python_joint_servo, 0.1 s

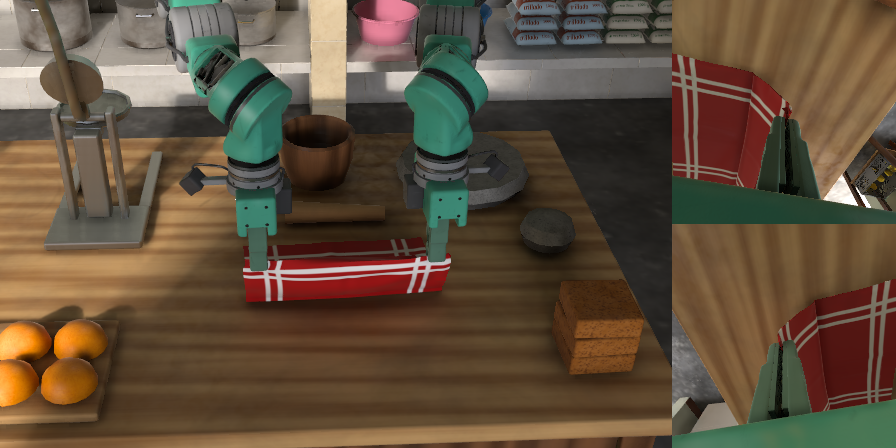R joints -14 23 43 40 132 131 52, 593 -96 97, 4 0 -100, -100 -6 -4, 2. L joints -10 18 47 43 129 134 53, 582 138 96, 4 1 -100, 100 6 4, 2. Torso joints 387. Base. Camera 1540 -42 807, -83 4 -56, 5 100 0
right.servo_j([-0.236, 0.406, 0.753, 0.693, 2.299, 2.286, 0.914])
right.gripper.move(0.002)
left.servo_j([-0.172, 0.307, 0.817, 0.757, 2.258, 2.342, 0.929])
left.gripper.move(0.002)
torso.move(0.387)
base.move(0.000, 0.000, 0.000)

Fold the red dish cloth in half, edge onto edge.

right.servo_j([-0.226, 0.604, 0.531, 0.603, 2.436, 2.060, 1.042])
right.gripper.move(0.000)
left.servo_j([-0.157, 0.495, 0.604, 0.676, 2.396, 2.124, 1.055])
left.gripper.move(0.000)
